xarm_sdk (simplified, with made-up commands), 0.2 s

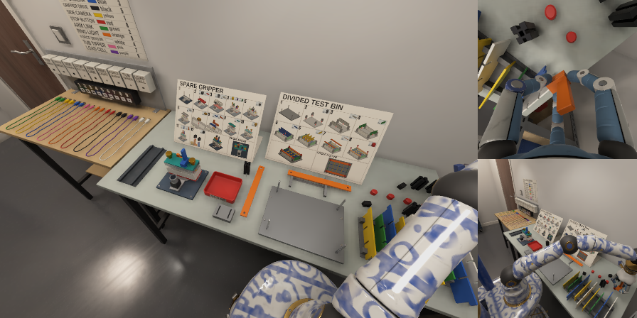R 524 -398 906, -1 -1 -100, 24 -97 1, 26, tips 0 -18 147, 24 13 147, -14 9 146. Base. Camera 14 177 1477, 63 22 -75, 33 -94 0
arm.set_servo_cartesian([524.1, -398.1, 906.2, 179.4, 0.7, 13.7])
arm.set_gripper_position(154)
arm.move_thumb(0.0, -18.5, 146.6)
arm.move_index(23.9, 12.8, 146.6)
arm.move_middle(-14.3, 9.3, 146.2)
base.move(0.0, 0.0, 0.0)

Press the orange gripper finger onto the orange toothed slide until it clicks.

arm.set_servo_cartesian([524.1, -398.4, 905.9, 179.5, 0.7, 13.7])
arm.set_gripper_position(66)
arm.move_thumb(0.0, -11.8, 144.1)
arm.move_index(21.3, 12.3, 145.8)
arm.move_middle(-5.3, 1.5, 141.0)
base.move(0.0, 4.3, 0.0)
